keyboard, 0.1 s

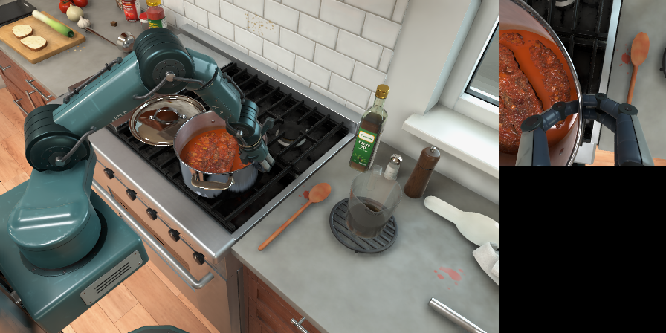R 21 773 710, 17 95 27, 83 0 -55, 0, tips 0 -9 109, 10 2 108, -10 3 108. Camera 900, 0 74 67, 100 0 0

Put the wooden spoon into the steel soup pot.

> d2 s2
